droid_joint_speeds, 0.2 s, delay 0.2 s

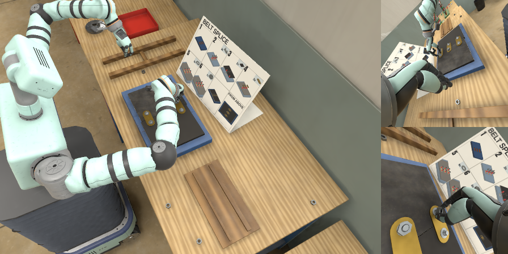R joints 103 42 -79 93 87 -69 70, 591 13 915, 0 0 -100, 86 50 0, 5, tips 13 27 104, 13 52 106, 5 38 54. L joints 71 95 -41 112 144 -79 -6, 470 271 1004, -1 1 -100, -42 91 1, 0, tips 11 -41 102, 17 -35 103, 3 -39 104. Torso joints 161. Base. Camera 290 -717 1887, 25 50 -83, 90 -44 0

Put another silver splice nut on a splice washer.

[0.01, -0.01, 0.00, 0.00, 0.00, -0.01, 0.02, 1.00, 0.000, 0.000, 0.000, 0.000, 0.000, 0.000, 0.000, 0.000, 0.000, 0.00, 0.00, 0.00, 0.00, 0.00, 0.00, 0.00, 1.00, 0.000, 0.000, 0.000, 0.000, 0.000, 0.000, 0.000, 0.000, 0.000, 0.000, 0.000, 0.000, 0.00]
